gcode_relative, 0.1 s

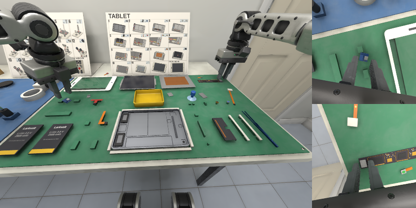R 596 -325 26, 0 0 -100, -3 100 0, 18. L 435 336 44, 5 31 -95, 92 -39 -8, 25. Base. Head 0 41. Camera 124 0 261, 75 0 -66, 0 -100 0

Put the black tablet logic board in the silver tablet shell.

T1 G91 G1 X-0.2 Y0.0 Z-3.5
T2 G91 G1 X0.2 Y-0.8 Z0.3 A-0.5 B-0.3 C-5.7 S19.0
